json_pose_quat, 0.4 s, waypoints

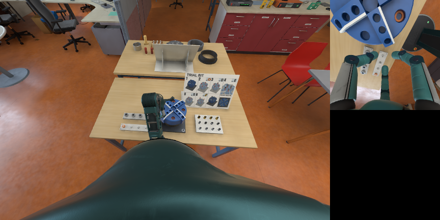R 462 5 227, 0 -1 -100, -94 34 -1, 38, tips 0 -28 153, 24 14 153, -24 14 153. Camera 99 -6 846, 52 -5 -85, -9 -100 0
{"arm": {"position": [0.462, 0.005, 0.227], "rotation": [0.001, 0.574, -0.819, 0.004], "gripper": 0.038, "thumb": [0.000, -0.028, 0.153], "index": [0.024, 0.014, 0.153], "middle": [-0.024, 0.014, 0.153]}}

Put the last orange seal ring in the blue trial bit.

{"arm": {"position": [0.485, 0.153, 0.175], "rotation": [0.000, 0.630, -0.777, -0.001], "gripper": 0.039, "index": [0.024, 0.013, 0.153]}}
